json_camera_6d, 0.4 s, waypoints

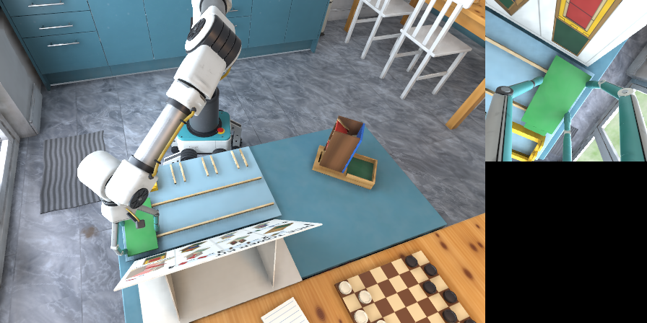R -307 205 832, -7 62 78, -94 22 -26, 94, tips 0 -60 203, 41 29 200, -42 28 200. Base. Camera 1572, 7 -62 -78
{"arm": {"position": [-0.307, 0.205, 0.832], "rotation": [0.332, 0.754, -0.567, -0.940, 0.218, -0.261], "gripper": 0.094, "thumb": [0.000, -0.060, 0.203], "index": [0.041, 0.029, 0.200], "middle": [-0.042, 0.028, 0.200]}, "base": [0.000, 0.000, 0.000]}

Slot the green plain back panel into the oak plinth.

{"arm": {"position": [-0.306, 0.199, 0.826], "rotation": [0.332, 0.754, -0.567, -0.940, 0.218, -0.261], "gripper": 0.079, "thumb": [0.000, -0.032, 0.202], "index": [0.029, 0.002, 0.197], "middle": [-0.032, 0.004, 0.197]}, "base": [0.000, 0.000, 0.000]}
